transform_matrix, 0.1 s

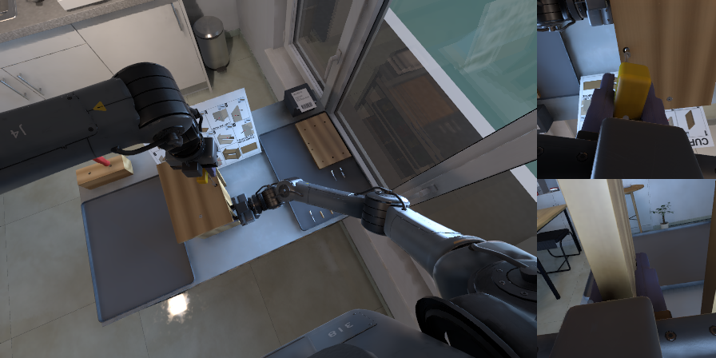R 390 90 191, 2 100 -1, 100 -2 0, 20. L 461 39 432, 0 0 -100, 34 94 0, 26. Base. Camera 209 -21 964, 30 -13 -94, -40 -92 0
right matrix: 0.002 1.000 0.021 0.390 0.007 -0.021 1.000 0.090 1.000 -0.002 -0.007 0.191; gripper: 0.020
left matrix: -0.940 0.342 0.001 0.461 0.342 0.940 0.000 0.039 -0.001 0.001 -1.000 0.432; gripper: 0.026
base: 0.000 0.000 0.000

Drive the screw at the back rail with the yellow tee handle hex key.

right matrix: 0.004 1.000 0.016 0.388 0.002 -0.016 1.000 0.090 1.000 -0.004 -0.002 0.191; gripper: 0.000
left matrix: -0.994 -0.113 0.001 0.461 -0.113 0.994 0.000 0.040 -0.001 0.000 -1.000 0.431; gripper: 0.000
